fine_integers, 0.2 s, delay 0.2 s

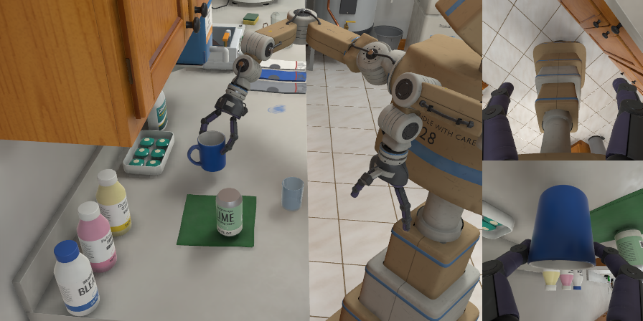R 420 -515 1034, 63 11 -77, -17 99 0, 71, tips 0 -45 146, 0 43 146. L 282 -36 1044, 0 0 -100, 0 -100 0, 126, tips 0 75 146, 0 -74 147. Camera 1045 391 1777, -51 -63 -59, -78 63 0
42009,-51507,103445,-2029,24419,738,7085,0,-4455,14617,0,4290,14639,28177,-3587,104421,-31397,-11,19,12610,0,7457,14601,0,-7409,14653

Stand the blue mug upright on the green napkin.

46072,-47314,103450,-4372,24078,1594,5617,0,-2466,14397,0,1273,14035,28143,-3588,104425,-31399,-9,30,12610,0,7458,14601,0,-7409,14653
